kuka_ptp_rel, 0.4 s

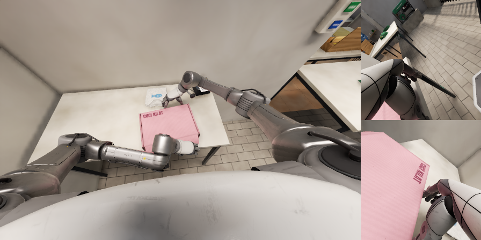R joints 50 27 -55 58 -87 60 110, 627 -29 66, 0 0 -100, -2 100 0, 104, tips 9 -10 133, 24 113 134, 6 112 135, -12 113 132. L joints 39 30 -95 126 16 -57 18, 306 -64 44, 14 2 -99, 4 100 2, 104, tips 9 9 133, 25 -111 135, 7 -112 136, -11 -113 132. Torso joints 840. Base. Camera 123 -9 723, 51 -7 -86, -13 -99 0

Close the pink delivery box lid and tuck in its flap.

R: SET_index({index_x -0.5, index_y -0.9, index_z 0.9})
L: PTP_REL {A1 0.02, A2 -0.03, A3 0.14, A4 -0.08, A5 0.21, A6 0.05, A7 0.10}
L: SET_thumb({thumb_x 0.5, thumb_y 1.1, thumb_z -0.2})
